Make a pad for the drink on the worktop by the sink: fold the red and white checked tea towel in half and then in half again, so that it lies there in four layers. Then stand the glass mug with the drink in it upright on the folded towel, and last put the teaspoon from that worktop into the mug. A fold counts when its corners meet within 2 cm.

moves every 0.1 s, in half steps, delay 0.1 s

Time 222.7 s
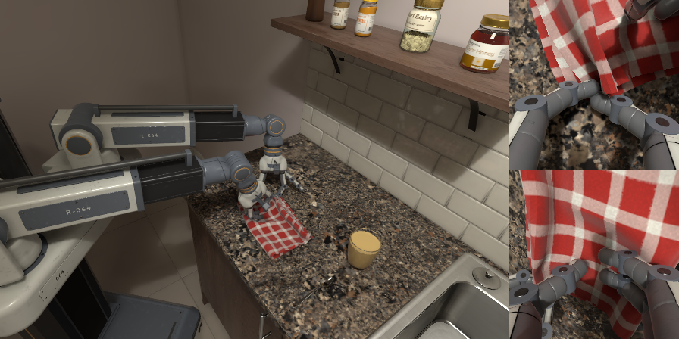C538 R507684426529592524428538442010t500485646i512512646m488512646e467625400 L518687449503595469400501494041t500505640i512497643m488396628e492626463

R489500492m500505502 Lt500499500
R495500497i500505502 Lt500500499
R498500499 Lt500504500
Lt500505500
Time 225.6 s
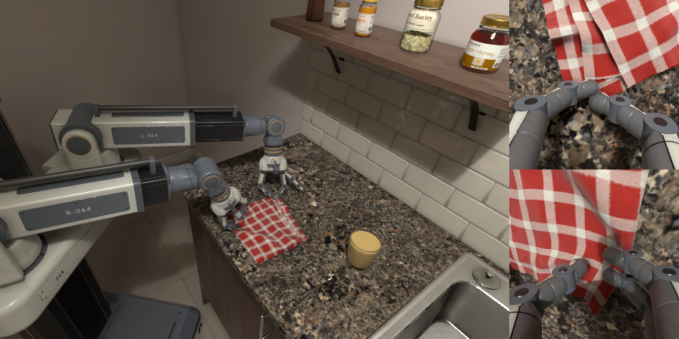C538 R489683416529593524428538442016t500485646i512519648m488518648e449623390 L518687449503595469400501494041t500504639i512496643m488396628e492626463

R505466487i500498499m500498499
R518462485496500503500i500496499m500496499 Lt500504500
R535464478494500506500i500496499 Lt500503501
R551466473496500507500m500497499 Lt500501502
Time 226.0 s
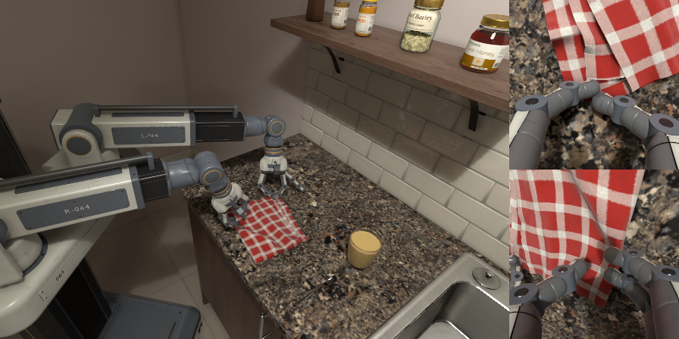C538 R493675413527594522427535441014t500485646i512516647m488516647e453617389 L518687449503595469400501494043t500507638i512498643m488396628e492626463

R558468473496500507500 Lt500499502
R559470471493500508500 Lt500497502
R562468470493500508500 Lt500497502
R556472472493500508500 Lt500497502
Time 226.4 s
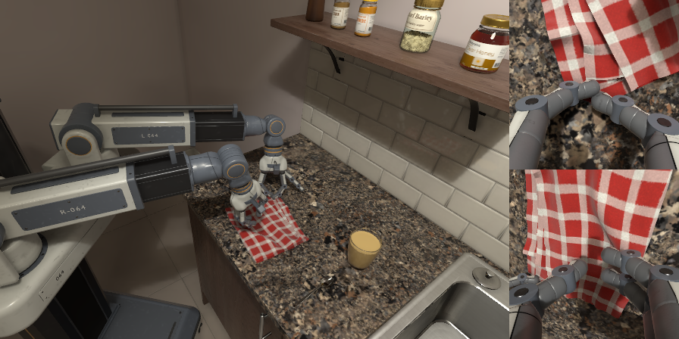C538 R506669407521596519426528440013t500485646i512515647m488514647e469611387 L518687449503595469400501494041t500505639i512497643m488396628e492626463

R547476476494500506500
R531484485 Lt500499500
R513492493499500502500 Lt500501499
Lt500504500
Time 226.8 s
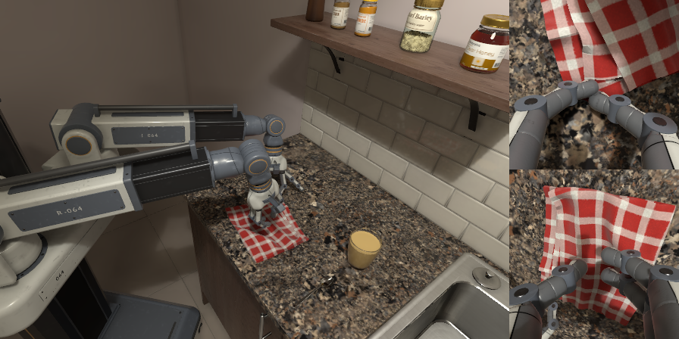C538 R513666403518597516425524439013t500485646i512515647m488514647e478608385 L518687449503595469400501494041t500504639i512496644m488396628e492626463

Lt500505500
Lt500505500
hold
Lt500503501
Lt500500502
Lt500497502
hold
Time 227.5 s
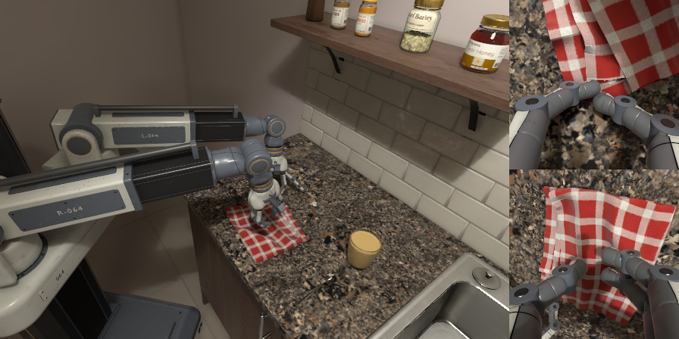C538 R513666403518597516425524439013t500485646i512515647m488514647e478608385 L518687449503595469400501494043t500507638i512498643m488396628e492626463

Lt500497502
Lt500497502
Lt500509505i500482503m500529517
L501496498t500518506m500542519
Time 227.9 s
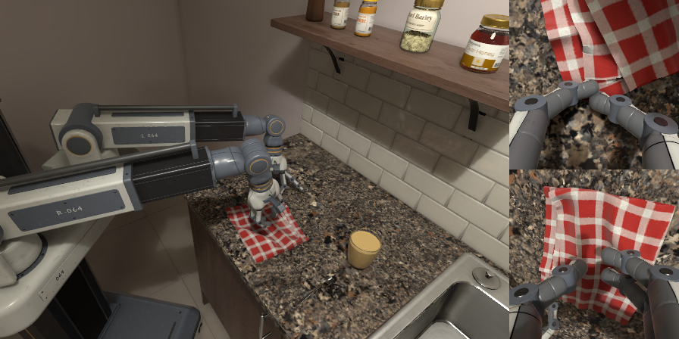C538 R513666403518597516425524439013t500485646i512515647m488514647e478608386 L518687450503595469400501494040t500504640i512494644m488400632e492626463

L501486498
L498470499m500522505
R497498501 L496458500500502500500t500525502m500515501
L494464503501514494500t500527500m500513500
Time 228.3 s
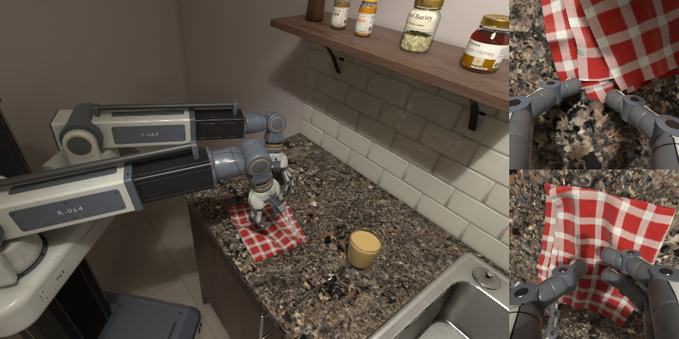C538 R513666403518597516425524439013t500485646i512515647m488514647e478608386 L518681449503595469400501495048t500525646i512479646m488439647e492621463

L493480508502530488500t500515499m500512500
L488484514503550479500t500496499m500513500
L485482519504568472500t500489499m500513500
L484480521506576469500t500488500m500512500
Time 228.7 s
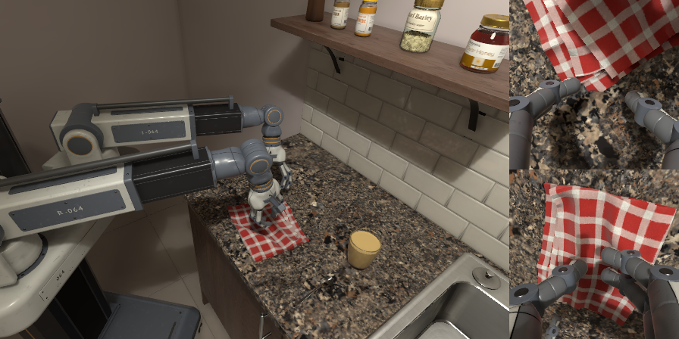C538 R513666403518597516425524439013t500485646i512515647m488514647e478608386 L516677452506595469406515530051t500535645i512479646m488454646e488618465

L484478521507580467500t500488500m500512500
L488474518507584467500t500490500m500512500
L491470513509584466500t500495500m500512500
L494472503509584466500t500497500m500512500
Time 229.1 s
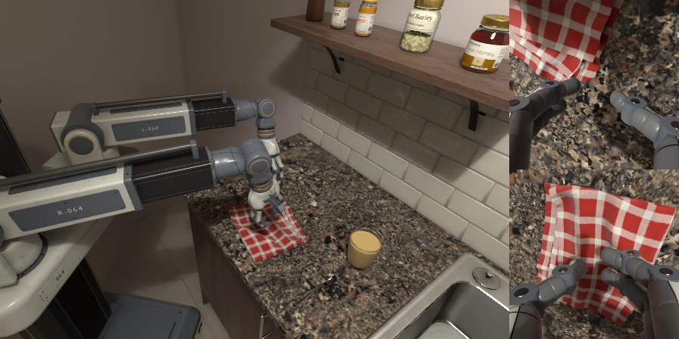C538 R513666403518597516425524439013t500485646i512515647m488514647e478608386 L514672456510594469446532578032t500523645i512479646m488468646e484614468

L494478494511584467500t500499500m500504500
L494490481512582466500t500495499i500504500
L492500468512582466500t500499500i500500501m500503500
L492504464514584466500m500505500
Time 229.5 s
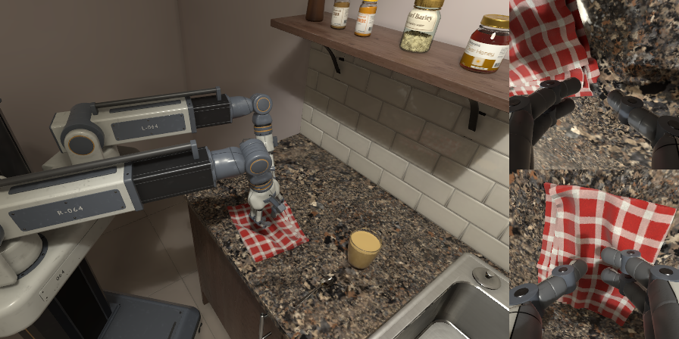C538 R513666403518597516425524439013t500485646i512515647m488514647e478608386 L513670453515594469510530595026t500520645i512481646m488473647e480613465

L493504467515582465500t500502501i500498500
L491502466514578466500m500504500
L491502466514570471500t500501500m500502500
L493502471512556477500
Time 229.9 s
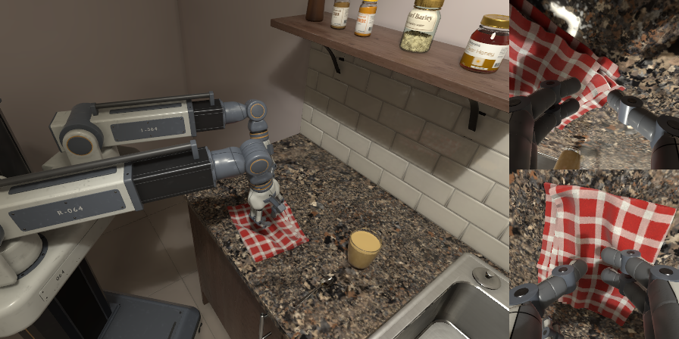C538 R513666403518597516425524439013t500485646i512515647m488514647e478608386 L512672446519593468566512574026t500522646i512479647m488479646e476614459

L495502477510540482500
L496500486505520491500
L498498495
hold
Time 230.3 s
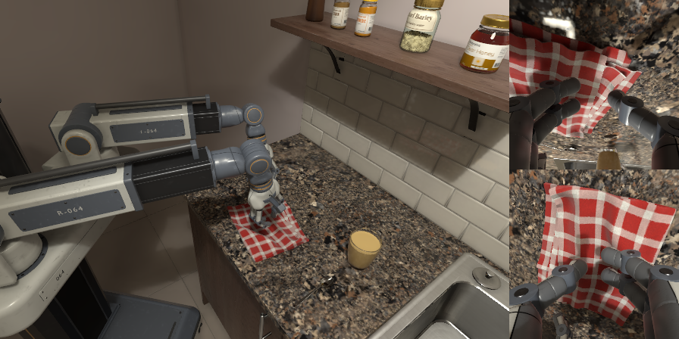C538 R513666403518597516425524439013t500485646i512515647m488514647e478608386 L511672442520593469579503561026t500522645i512479646m488479646e474615456

hold
hold
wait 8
R490502515501500498500 L498500504497504505500
R482506533503500495500 L497504505496508511500
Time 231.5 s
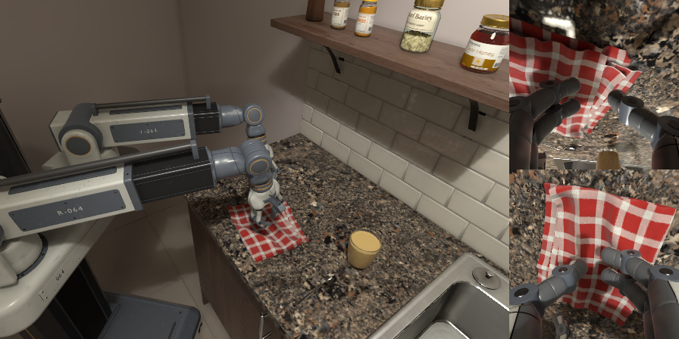C538 R512666405519597516425525439013t500485646i512515647m488514647e477608387 L511672443519593468579505561026t500522645i512479646m488479646e475615457

R475510550504500493500 L497506510492508519500
R470512559507500492500 L499506511492510523500
R468512562507500492500 L500508512492512523500
R468512562507500492500 L500510509492512523500
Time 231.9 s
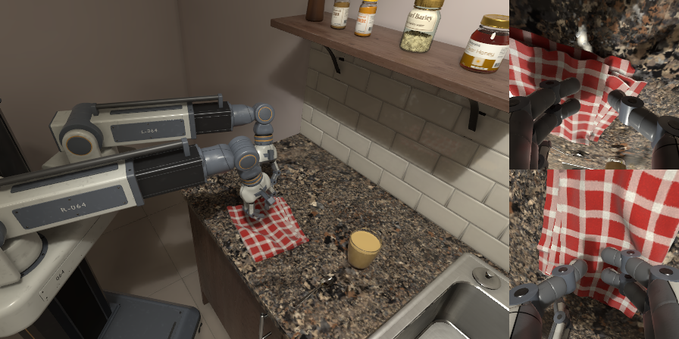C538 R507669417524595520426531440013t500485646i512515647m488514647e469611394 L511674445502592462582521554026t500522645i512479646m488479646e486617462

R470514563507500492500 L500510509491510525500
R473516558507500492500 L500508509492510523500
R479520543 L498512508496508516500
R486524529502500496500 L498516504
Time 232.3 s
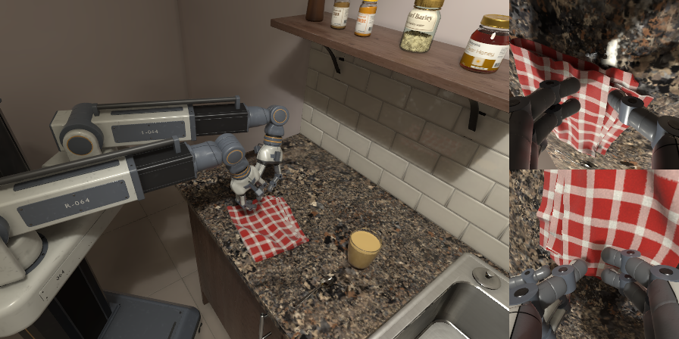C538 R501673429528593523428537441013t500485646i512515647m488514647e462616402 L511677447485589458581536547026t500522645i512479646m488479646e496621466

R493528521 L497516501499500502500
R495526513 L498514499
R496514507 L498508499
R497504501
